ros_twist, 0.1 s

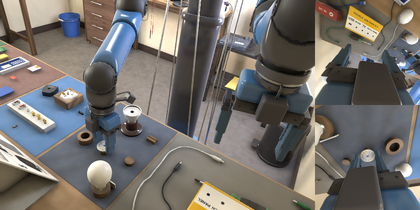R 500 -150 36, 0 0 -100, -39 -92 0, 43. L 609 192 281, 0 0 -100, 0 -100 0, 94. Base. Camera 949 105 570, -78 -19 -60, -30 95 9

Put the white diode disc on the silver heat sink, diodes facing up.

right_twist: {linear: {x: -0.101, y: 0.032, z: 0.157}, angular: {x: 0.00, y: -0.01, z: 0.13}}
right_gripper: {position: 0.041}
left_twist: {linear: {x: 0.000, y: 0.000, z: 0.000}, angular: {x: 0.00, y: 0.00, z: 0.00}}
left_gripper: {position: 0.094}
cmd_vel: {linear: {x: 0.000, y: 0.000}, angular: {z: 0.00}}
